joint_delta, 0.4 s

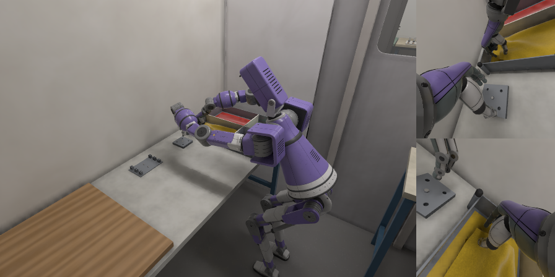R joints 129 21 -111 60 83 -51 43, 709 -116 843, -11 -1 -99, 99 6 -11, 18, tips 15 24 124, 15 70 125, 7 44 74, -10 41 66. L joints 113 11 -53 41 73 -77 -31, 700 67 904, -6 8 -99, -58 81 10, 70, tips 15 -4 125, 21 -89 125, 4 -89 125, -13 -90 122. Torso joints 328. Base. Camera -335 1154 1760, 52 -68 -52, -80 -60 -2

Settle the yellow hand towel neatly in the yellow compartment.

R514505511504507481491509t500494500i500506500m500499499r500500500 L500500500500500500500501t500500500i500500500m500500500r500500500 B500500500
